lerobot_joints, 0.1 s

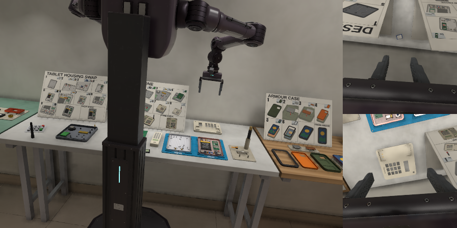R joints 69 64 -86 99 -77 -12 124, 441 -324 1043, 0 0 -100, 0 100 0, 110. L joints 92 46 -115 88 -67 2 140, 509 276 1050, 0 0 -100, -14 99 0, 43. Torso joints 946. Base. Camera -1003 -325 1400, 93 14 -34, 18 -98 9
{"right_j1.pos": 68.8, "right_j2.pos": 63.8, "right_j3.pos": -85.5, "right_j4.pos": 99.4, "right_j5.pos": -76.8, "right_j6.pos": -11.6, "right_j7.pos": 123.9, "right_grip.pos": 100, "left_j1.pos": 92.3, "left_j2.pos": 46.4, "left_j3.pos": -115.1, "left_j4.pos": 88.0, "left_j5.pos": -66.5, "left_j6.pos": 2.3, "left_j7.pos": 139.8, "left_grip.pos": 39, "t1.pos": 946.5, "forward.pos": 0.0, "left.pos": 0.0, "turn_left.pos": 0.0}

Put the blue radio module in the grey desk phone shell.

{"right_j1.pos": 68.7, "right_j2.pos": 63.8, "right_j3.pos": -85.6, "right_j4.pos": 99.4, "right_j5.pos": -76.7, "right_j6.pos": -11.6, "right_j7.pos": 123.9, "right_grip.pos": 100, "left_j1.pos": 91.5, "left_j2.pos": 45.5, "left_j3.pos": -116.9, "left_j4.pos": 87.0, "left_j5.pos": -64.0, "left_j6.pos": 2.2, "left_j7.pos": 139.8, "left_grip.pos": 39, "t1.pos": 947.6, "forward.pos": -0.2, "left.pos": 0.0, "turn_left.pos": 0.0}
